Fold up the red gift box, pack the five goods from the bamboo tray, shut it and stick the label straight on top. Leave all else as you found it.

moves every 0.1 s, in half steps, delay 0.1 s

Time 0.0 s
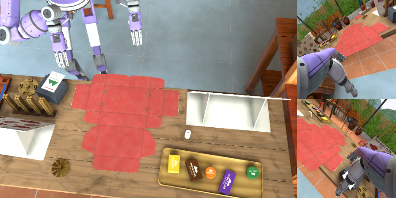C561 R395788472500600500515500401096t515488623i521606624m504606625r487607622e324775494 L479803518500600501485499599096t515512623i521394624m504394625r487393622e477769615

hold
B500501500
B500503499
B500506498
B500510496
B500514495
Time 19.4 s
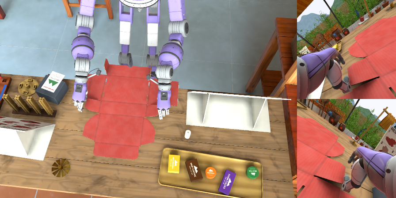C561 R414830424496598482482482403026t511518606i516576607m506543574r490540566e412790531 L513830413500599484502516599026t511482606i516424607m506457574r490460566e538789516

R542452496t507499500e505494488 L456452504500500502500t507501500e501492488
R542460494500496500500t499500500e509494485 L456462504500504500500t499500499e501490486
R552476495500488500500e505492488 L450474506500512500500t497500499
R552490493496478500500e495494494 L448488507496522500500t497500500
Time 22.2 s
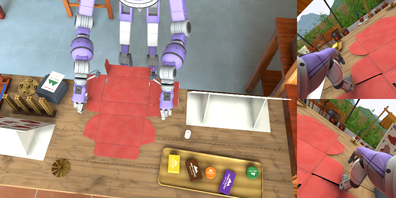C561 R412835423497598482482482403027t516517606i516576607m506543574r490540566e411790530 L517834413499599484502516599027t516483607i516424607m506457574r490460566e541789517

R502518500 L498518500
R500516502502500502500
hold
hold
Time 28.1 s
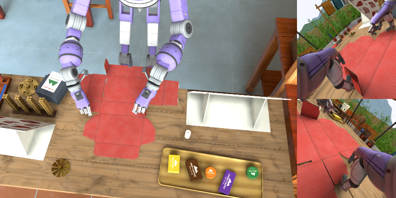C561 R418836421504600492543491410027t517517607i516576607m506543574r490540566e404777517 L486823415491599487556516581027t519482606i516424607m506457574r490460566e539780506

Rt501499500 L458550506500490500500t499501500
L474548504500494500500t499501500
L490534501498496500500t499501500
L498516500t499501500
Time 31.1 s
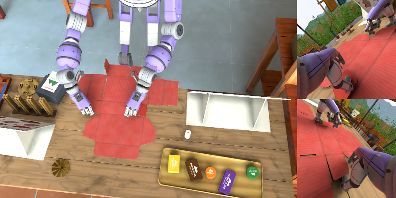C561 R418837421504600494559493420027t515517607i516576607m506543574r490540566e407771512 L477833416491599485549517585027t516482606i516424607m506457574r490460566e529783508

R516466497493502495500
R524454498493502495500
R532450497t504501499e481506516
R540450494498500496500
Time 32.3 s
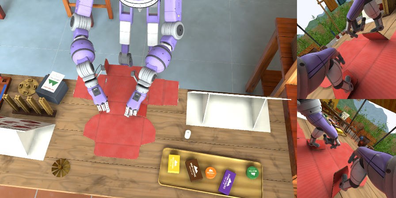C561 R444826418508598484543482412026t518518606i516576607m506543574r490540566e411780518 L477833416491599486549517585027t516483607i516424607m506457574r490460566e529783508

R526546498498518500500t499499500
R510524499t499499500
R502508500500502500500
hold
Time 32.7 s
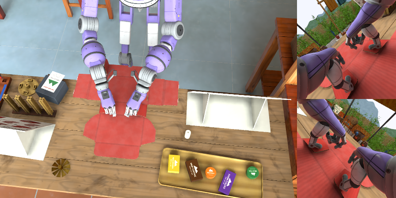C561 R451834417506598483531482407027t517518606i516576607m506543574r490540566e419783519 L477833416491599486549517585027t516482607i516424607m506457574r490460566e529783508

Rt500499501
R500482500 L496490502t500508505i499495505
R504440504496502500500t500498501 L490450503498500502500t500516512i499489513
R503414512494498501500e469500511 L489418507494500503500t499518516i499487517
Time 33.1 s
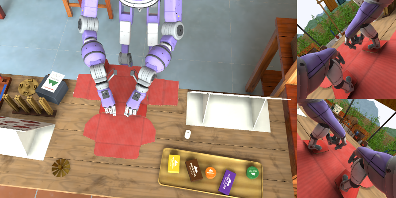C561 R451831418506598483531482407027t516517607i516576607m506543574r490540566e419783519 L476831417491599486550517585033t517487610i516421611m506457574r490460566e529783508

R494420527494492503500t500500499e455496512 L494420521494504501500t499510512
R479438536494484505500 L497444528496512498500t501501506e536498503
R468464549495474510500 L499470528497524494500t500496501
R461480556495468512500 L499486528497530492500t500497500
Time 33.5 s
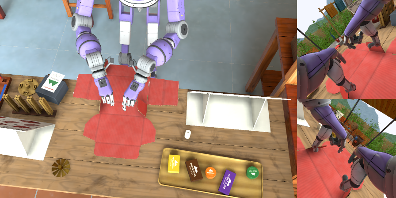C561 R449815424505597478539478410027t516517606i516576607m506543574r490540566e410784523 L475816421491598482555520581051t517499624i515409626m506457574r490460566e535783509

R455484560495466512500 L501494532497534490500t499499500
R455484562495468512500 L501498536499534490500t499500500
R457484562493468515500 L503498538499532492500
R460484564493466515500 L504498540499532492500
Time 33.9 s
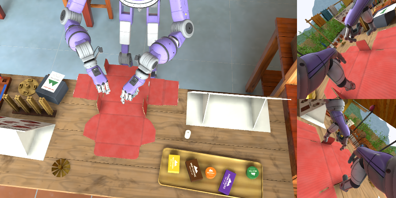C561 R440810437500596474561479424027t516518606i516576607m506543574r490540566e394783531 L475814428493598482574517565049t516497624i515410626m506457574r490460566e542782508

R467486563495466512500 L504500540497532490500
R474490567493470513500 L502500540497532490500
R480494572487472515500 L502502542499534490500
R491498579481474516500 L502500540499534492500
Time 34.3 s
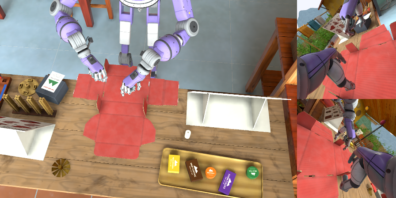C561 R433808451497594467579482441027t516518606i516576607m506543574r490540566e381778541 L475814437496598481589512544049t515497624i515410626m506457574r490460566e548781509

R503502582479478516500 L501500538499532492500
R514508585479478514500 L499504534499530492500
R520510589479478514500 L499510530499530492500
R520510589477478516500 L490526525503524494500
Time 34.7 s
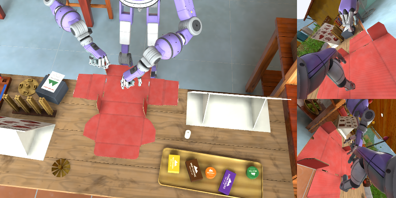C561 R435808469493587451590484459027t516518606i516576607m506543574r490540566e371775557 L475815445498598480597507521049t515497624i515410626m506457574r490460566e551779509

R518508589477478516500 L478546522514510495500
R516508589477478514500 L468562519520502496500
R516508585477478514500 L465568515520500498500
R514508567483482512500 L473562510514500499500
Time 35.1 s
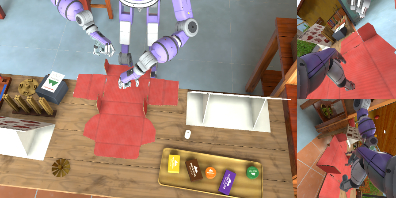C561 R439809488493576435597489477027t516518606i516576607m506543574r490540566e366770573 L470825450500600491599502514049t515497624i515410626m506457574r490460566e547780508

R507504532493492507500 L488538505506500499500
L502516502
L504514504
L504520504
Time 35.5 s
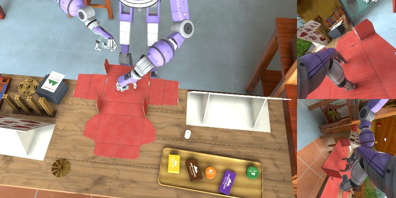C561 R440810494493572431598493483027t516518606i516576607m506543574r490540566e365767579 L468832451500600495599501514049t515497624i515410626m506457574r490460566e542782508

L506526503
R500500498 L508528503
hold
hold
hold
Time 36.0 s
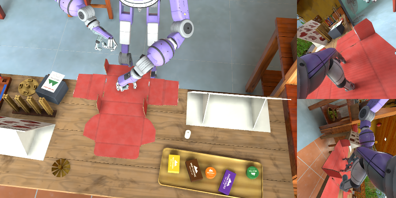C561 R440810494493572431598493483027t516518606i516576607m506543574r490540566e365767579 L468832451501600495599500514049t514497624i515409626m506457574r490460566e541782508

R500500496
R499500494 Li500500499
Li501500499
Lt502499501
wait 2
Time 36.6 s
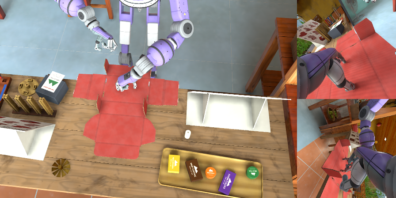C561 R440810494493572431598493483027t516518606i516576607m506543574r490540566e365767579 L468832451501600495599499514050t515497624i515409625m506457574r490460566e541782508

Rt500499501i499501502 Li500500501
Rt501495508i498507510
Rt501487515i498518516 Li500501501
Rt498477515i500523513
Rt499476508i501517506
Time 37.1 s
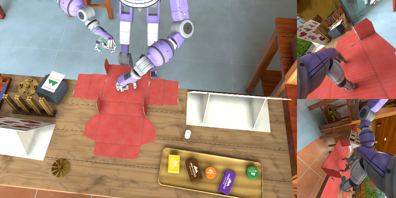C561 R440810494493572431598493483037t517512615i514585619m506543574r490540566e365767579 L468832451501600495599500514049t515497625i515409625m506457574r490460566e541782508

Rt499485502
Rt500494500i501505499
Rt499497500i500503499
hold
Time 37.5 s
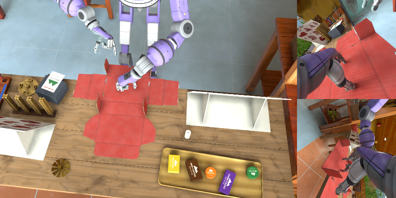C561 R440810494493572431598493483069t516489623i515603624m506543574r490540566e365767579 L468832451501600495599500514049t515497625i515409626m506457574r490460566e541782508

R499512492t500509501i500490502 Lt502499500
R498540482t500514502i500484502
R500556476t500514501i500484501
R500552478i500488500
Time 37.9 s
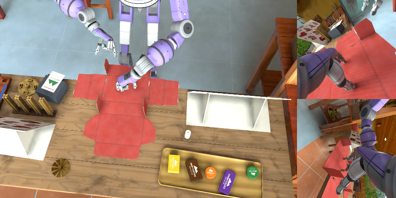C561 R440813492493572431598493483060t515494624i515596625m506543574r490540566e366769578 L468832451501600495599500514049t515497624i515409626m506457574r490460566e541782508

R501536484i500488500
R499520490i500488500
Rt500501498i500488500
Rt500508500i500489500 Li500501500
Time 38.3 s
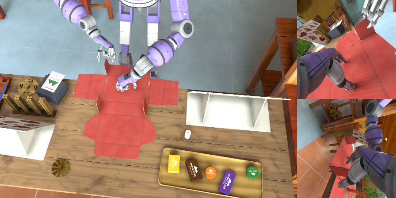C561 R440821489493572431598493483042t515504625i515579625m506543574r490540566e368773577 L468832451501600495599500514049t515497624i515409626m506457574r490460566e541782508

Rt500512500i500495500
Rt500504500i500495500
Rt500503500i500495500 Lt503499501
Rt500504500i500495500
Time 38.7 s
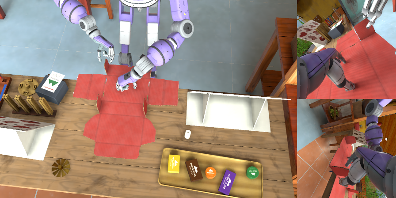C561 R440821489493572431598493483029t515513625i515570626m506543574r490540566e368773577 L468832451501600495599500514049t515497624i515409625m506457574r490460566e541782508

Ri500494500
Rt500506500i500494500
Rt500506500i500494500
Rt500506500i501494500
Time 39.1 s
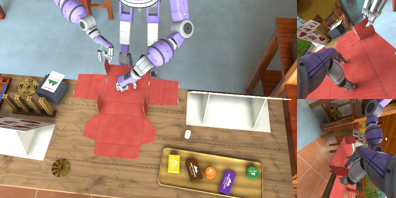C561 R440821489493572431598493483021t515517625i515563626m506543574r490540566e368773577 L468832451501600495599500514049t515497625i515409625m506457574r490460566e541782508

Rt500506500i501494500
Rt500506500i501494500 Lt503499500
Rt500506500i501494500
Rt500507500i501495500
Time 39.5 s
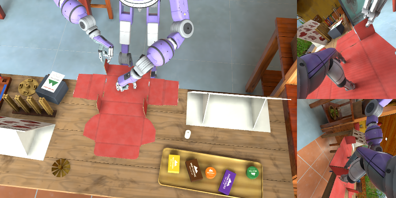C561 R440821489493572431598493483011t515524625i516556626m506543574r490540566e368773577 L468832451501600495599500514049t515497624i515409625m506457574r490460566e541782508

Rt500507499i500496499
Rt500506499
Rt500506500
hold
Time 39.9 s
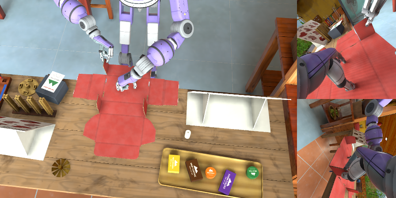C561 R440821489493572431598493483000t515532624i517551625m506543574r490540566e368773577 L468832451501600495599500514049t515497624i515409625m506457574r490460566e541782508

Rt500504500 Li500502500
Rt500503499i501497499
Rt501509497i502490497m500500498r500500498
Rt501515494i503484493m500500497r500500497
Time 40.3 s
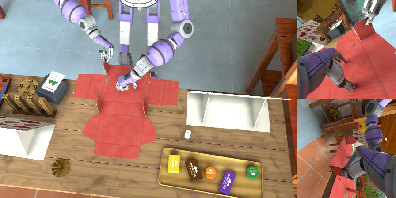C561 R440821489493572431598493483000t515535625i517551625m506543574r490540566e368773577 L468832451501600495599500514049t515497624i515409625m506457574r490460566e541782508

Rt501516494i502483492m500500497
R501498494504500500500t501516494m500500497r500500497
R501490484516500499500i502484493m500500497r500500497
R498482472528500498500m500500497
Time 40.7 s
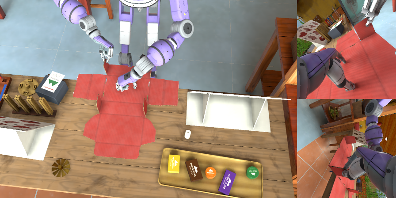C561 R440821489493572431598493483000t516537624i520549625m506543571r490540563e368772576 L468832451501600495599500514049t515497624i515409625m506457574r490460566e541782508

R495480462534500497500m500500497r500500497 Lt503498501
R494480456536500497500 Li500502501
R494484452536500497500m500500497r500501497
R495488448536500497500 L507528505
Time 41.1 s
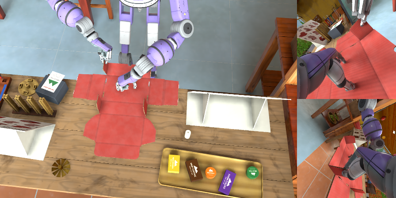C561 R439818483495586450598494481000t517536624i519549625m506543567r490540559e366769562 L468832451501600494599500514049t515497624i514409625m506457574r490460566e541782508

R497494448536500497500
R495500448536500497500t501516494m500501498r500501499 Li501502500
R494506450536500497500
R494510452536500497500
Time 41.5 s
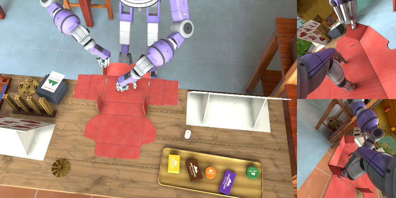C561 R439816475498597474598497480000t516536624i519549625m506544564r490542557e371769547 L468832451501600494599500514049t514497624i514409626m506457574r490460566e541782508

R494516454536500497500 Li502502500
R494522452536500497500
R494528454532500497500
R496534456526500500500
